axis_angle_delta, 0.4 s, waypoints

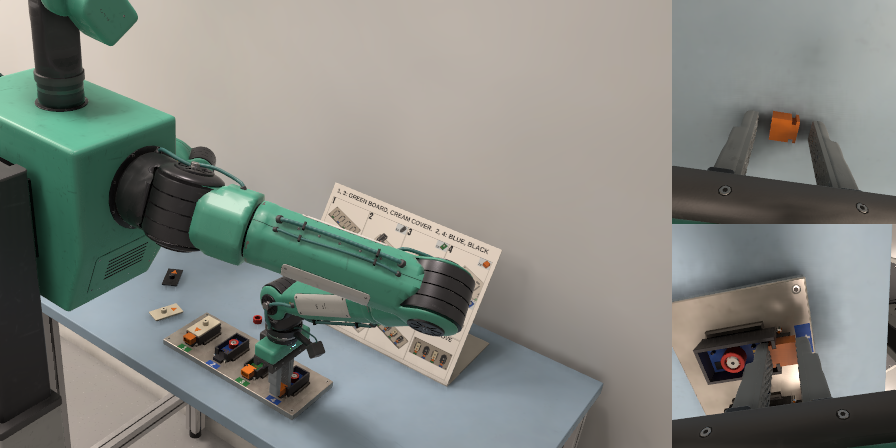R 285 -292 40, 0 0 -100, -100 1 0, 21. L 597 227 18, 0 0 -100, 4 100 0, 44. Base. Camera -720 -1057 1126, 72 48 -49, 59 -80 8

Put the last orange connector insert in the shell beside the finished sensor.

right position: 0.0 0.0 -0.2; rotation: 0.30 0.94 0.16 0.1; gripper: 0.0
left position: 0.0 0.0 0.0; gripper: 0.0
base: 0.0 0.0 0.0
